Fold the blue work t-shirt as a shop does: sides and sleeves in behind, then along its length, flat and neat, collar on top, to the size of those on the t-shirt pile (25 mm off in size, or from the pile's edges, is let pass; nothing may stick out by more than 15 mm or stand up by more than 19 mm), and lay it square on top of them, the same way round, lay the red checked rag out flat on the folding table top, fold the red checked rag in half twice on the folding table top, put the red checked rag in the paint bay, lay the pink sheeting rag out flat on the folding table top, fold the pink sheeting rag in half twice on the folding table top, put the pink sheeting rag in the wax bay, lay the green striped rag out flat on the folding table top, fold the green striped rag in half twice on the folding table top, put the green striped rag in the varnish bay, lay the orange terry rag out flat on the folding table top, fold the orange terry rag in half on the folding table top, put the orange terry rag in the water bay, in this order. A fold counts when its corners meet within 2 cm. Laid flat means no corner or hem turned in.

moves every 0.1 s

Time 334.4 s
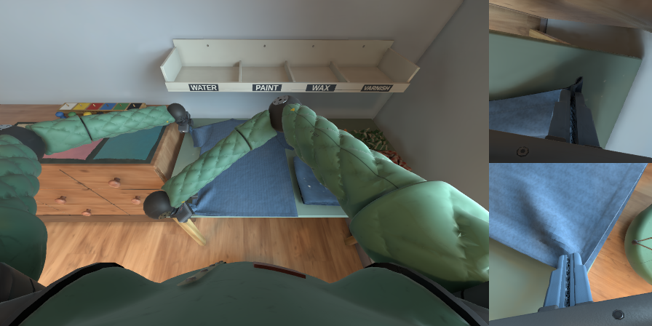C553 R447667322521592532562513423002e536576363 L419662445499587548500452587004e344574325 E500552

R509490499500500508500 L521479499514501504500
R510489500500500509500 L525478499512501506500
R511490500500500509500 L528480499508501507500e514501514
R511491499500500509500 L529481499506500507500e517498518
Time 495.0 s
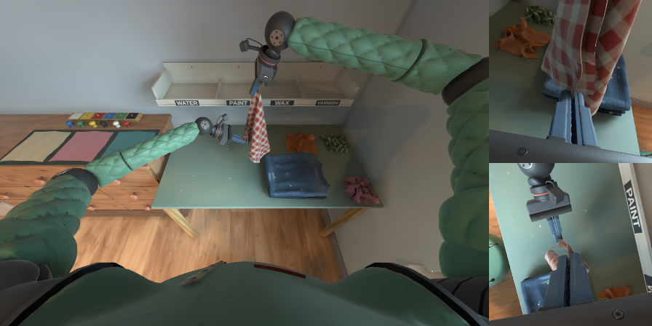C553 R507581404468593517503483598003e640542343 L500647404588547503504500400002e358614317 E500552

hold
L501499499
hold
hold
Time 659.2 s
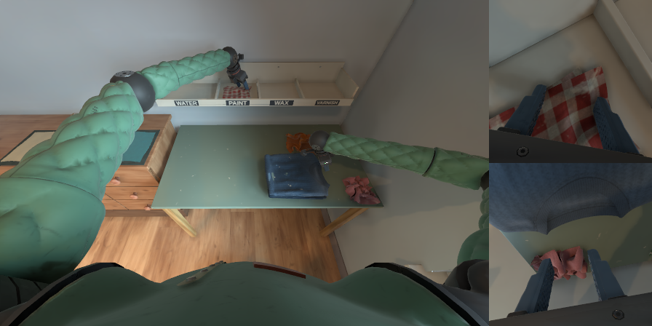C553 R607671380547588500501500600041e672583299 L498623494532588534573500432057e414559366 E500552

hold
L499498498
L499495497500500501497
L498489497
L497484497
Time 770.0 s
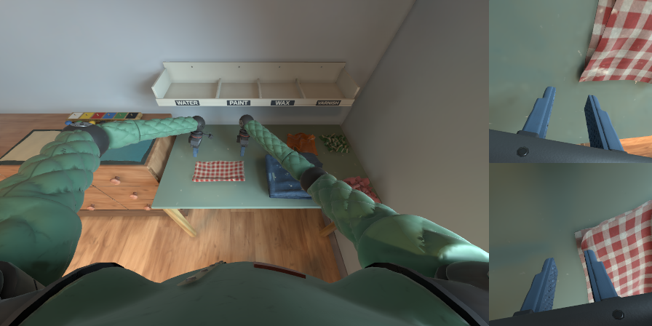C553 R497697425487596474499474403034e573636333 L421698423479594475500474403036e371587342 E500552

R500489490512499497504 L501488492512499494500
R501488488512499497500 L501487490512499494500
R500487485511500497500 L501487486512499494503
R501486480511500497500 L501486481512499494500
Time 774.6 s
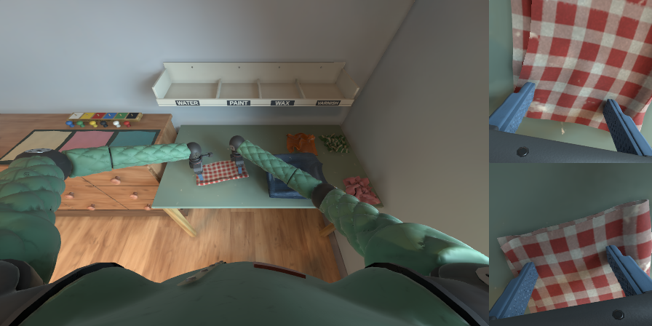C553 R492709408499600501523501403082e584646322 L433709394499600500524501403082e349594321 E500552

R503500506500490500500 L509499487500490500500
R502500506499490500500 L509499487500490500500
R502500505499491500500 L509499486500491500500
R502500505500491500500e495491510 L509499486500491500500
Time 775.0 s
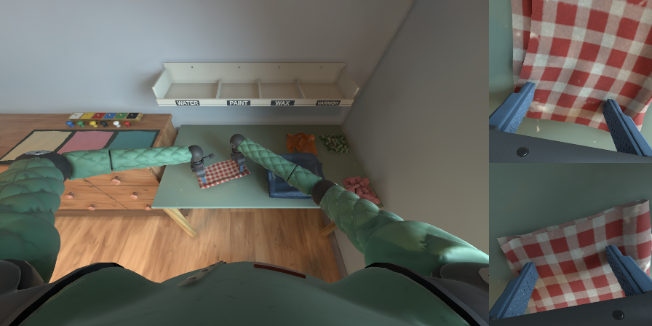C553 R492709411499600500536500407082e584643325 L436709389499600500538501408082e348595320 E500552

R502500505500491500500 L510499487500491500500
R502500505500491500500 L510499488500491500500
R501500503500492500500 L508499490500493500500
R501500502500495500500 L505499492500495500500
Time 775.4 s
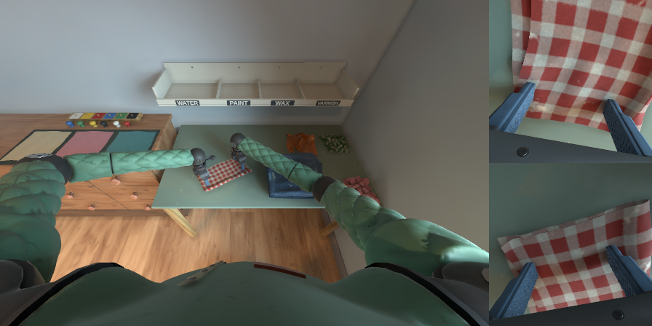C553 R492709414499600500548501412082e584641327 L440709384499600500550501413082e348597319 E500552

R501500500499497500500
L501499497500499500500
R501500499500500500500
L501499499
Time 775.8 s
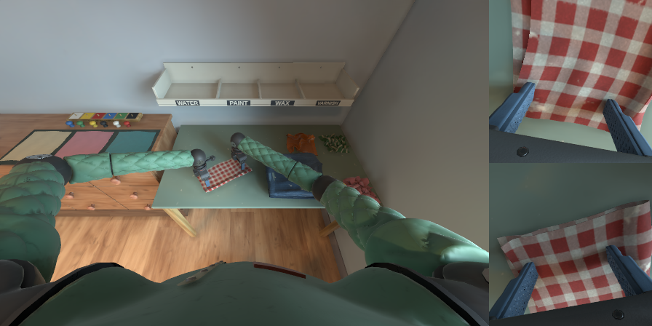C553 R492709414499600500550501414082e584641327 L440709383499600500552501414082e348598318 E500552

hold
hold
R501499500500497500500 L503499496500498500500
R500499502500495500500 L506499492500495500500
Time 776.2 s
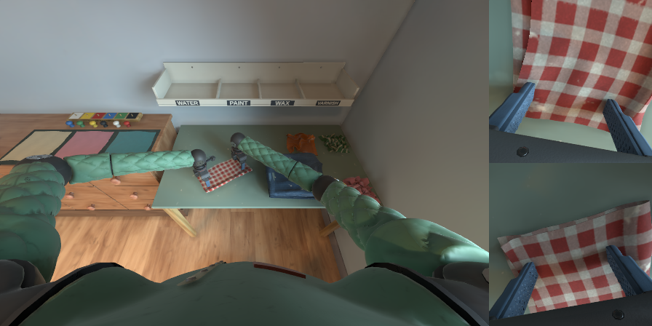C553 R492709414499600500553501415082e585640327 L441709382499600500554500416082e348598318 E500552

R499499503500492500500 L510500488500492500500
R499499504500489500500 L512500486500489500500
R499499504500488500500 L514500484500488500500
R499499504500488500500 L515499484500488500500
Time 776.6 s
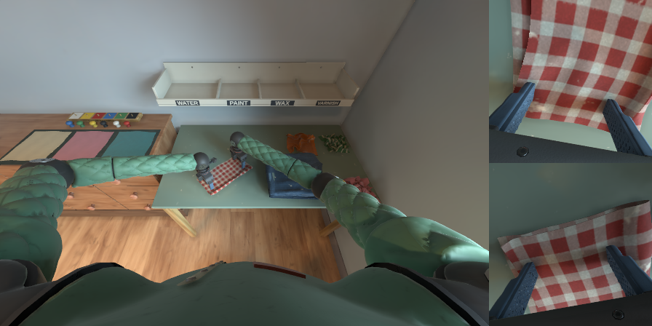C553 R491709417499600500566501425082e584639330 L446709376499600500567500425082e348600317 E500552

R498499503500488500500 L515500485500488500500
R498499503500489500500 L515500486500488500500e507508503
R497499502500488500500 L515500486500489500500
R497500502500488500500e490492509 L515500487500489500500
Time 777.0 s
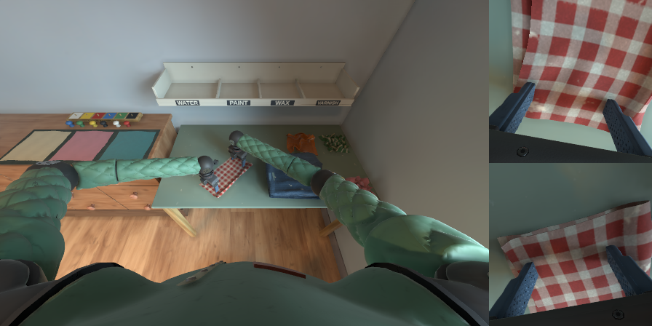C553 R490709418499600500578501438082e583636332 L452709371499600500579501438082e350603317 E500552

R496500502500489500500 L516500486500488500500
R496500501500489500500 L517500487500488500500
R496500499499488500500 L518500487500489500500
R496500498499488500500 L517501488501489500500
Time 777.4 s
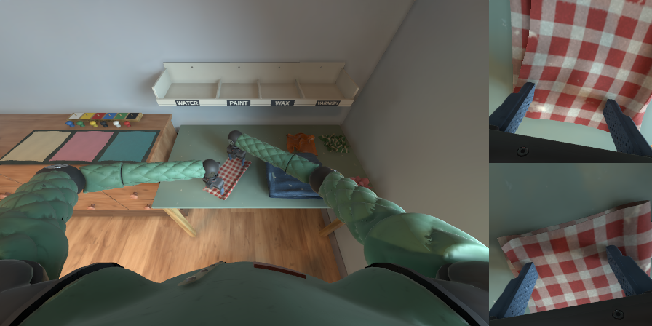C553 R488709419499600499588501452082e581634334 L459709366499600500588501453082e352608317 E500552

R495500498500488500500 L517501488500488500500
R495500498500489500500 L517501488500488500500
R495500498500489500500 L518501489500489500500
R495500498500489500500 L518501489500489500500
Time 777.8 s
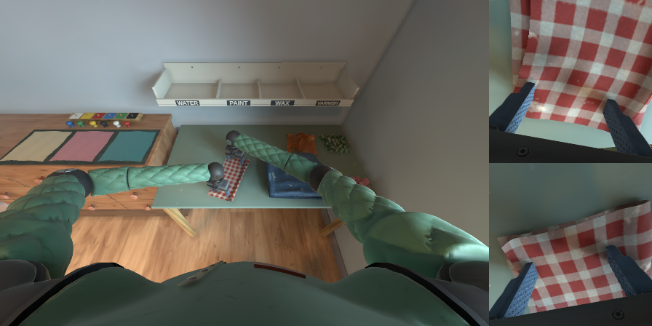C553 R485709419499600499595501468082e580633336 L466709361499600500595500469082e356613316 E500552

R495500497500488500500 L519501490500488500500
R494499497500488500500 L520501492500488500500e515512505
R492499496500488500500 L522501493501488500500e517512506
R492500496500488500500 L522501493501488500500
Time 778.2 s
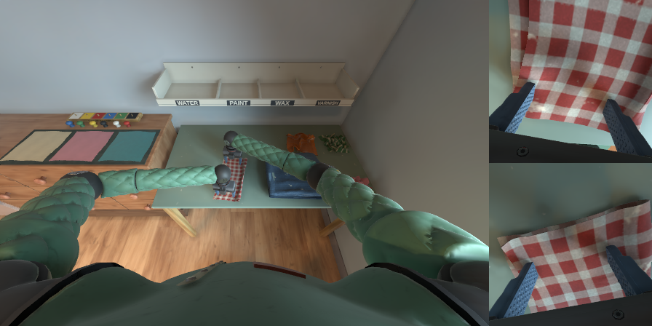C553 R481709418499600499599501486082e578632337 L475709358499600500599501487082e361617317 E500552

R493499494500489500500 L520501492500489500500
R495499492500489500500e493496505 L516501491500489500500
R498499489500492500500 L512501489500492500500
R502499487 L508501486
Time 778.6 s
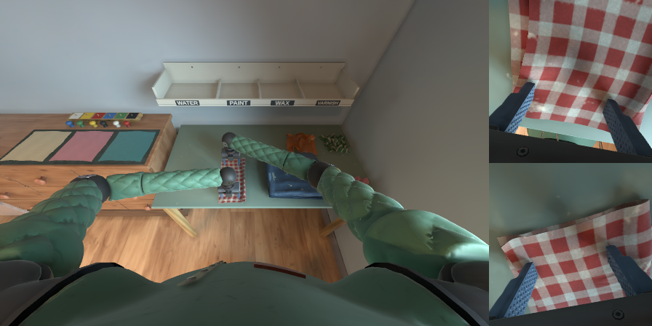C553 R479709414499600499600501499082e579630338 L481709354500600500600500500082e365622317 E500552

R504499482 L505502482
R505499479 L504502479
R505499481 L503502481
R504499485 L502502485
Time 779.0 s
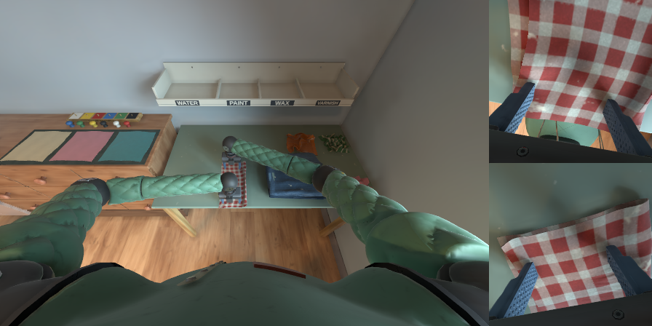C553 R481709407499600499600501499082e584633335 L482709347500600500600500501082e364624315 E500552

R503499492 L501502491e501500501
hold
hold
hold
hold
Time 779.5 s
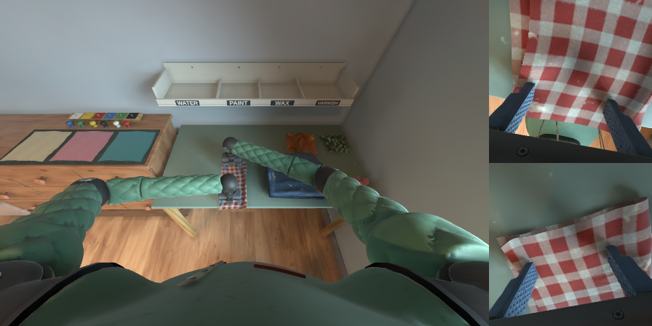C553 R481709405499600499600501499082e585633334 L482709346500600500600500501082e364624315 E500552

R501493500 L500495498
R501485500 L499487498
R502478499 L499479500
R503475498501498500497e502490508 L499474500501501500503
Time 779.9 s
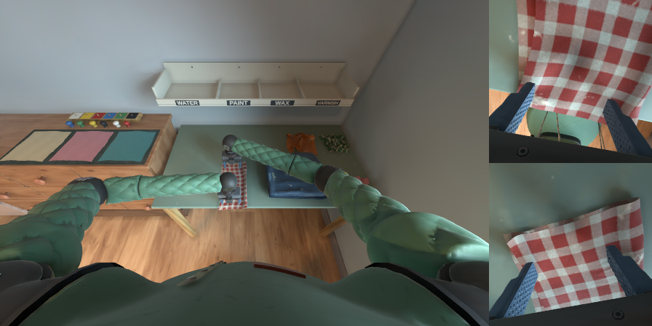C553 R481704405499600499600501499082e586632334 L482705345500600500600500500082e363622315 E500552

R506475497502494499500e507488508 L498475499503505501500
R510478495503489499496e512489506 L496479498506511501492
R515480491504486499500e519490503 L494483497507514502500
R518480487505485499497 L493484496507515502489
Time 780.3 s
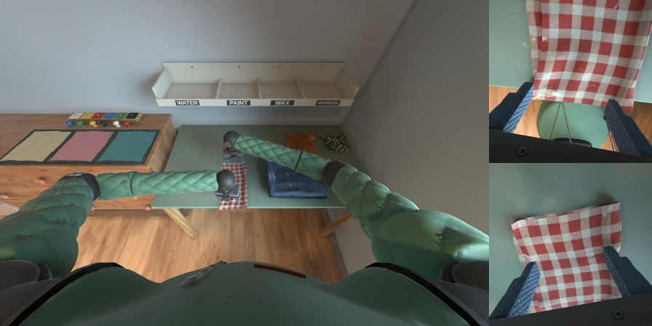C553 R485694403500600504599499514076e594627337 L480695345499600508599502486082e359617316 E500552

R523481483505485499500 L492485495508515501500
R525482481505486499497 L490487493508514501496
R524484479505485499500 L490488493508515502500e488484500
R522487476505485499497 L490490493508515502500
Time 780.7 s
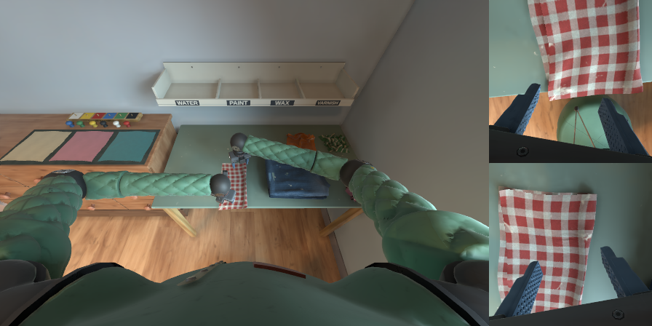C553 R495687395500599512593495536070e609623334 L475690343500598520593507465070e353611315 E500552

R519491477505486499500 L492492493507514502500
R514494477505485498500 L493494494507514502496
R508496478505485497500 L495496495507515503500
R504498480506486496497e509493500 L497498495507514504500
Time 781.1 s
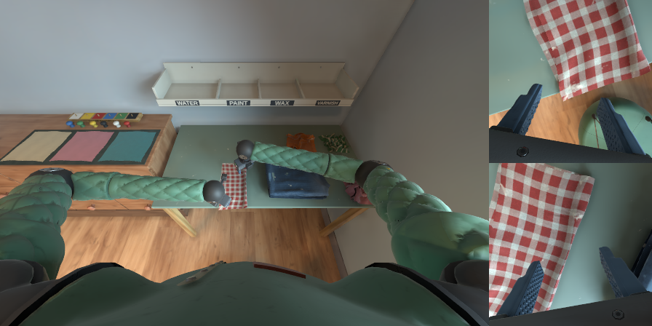C552 R500684386499598520583489555067e620620331 L472688341502595530583515446066e348607314 E500552

R503500479506486495500e506494501 L497500496507514506500
R502501478507486495500e504496501 L498501497508513507497
R501502476507486495500 L498502496508513508507
R501502477507487494497 L498502495507513508500
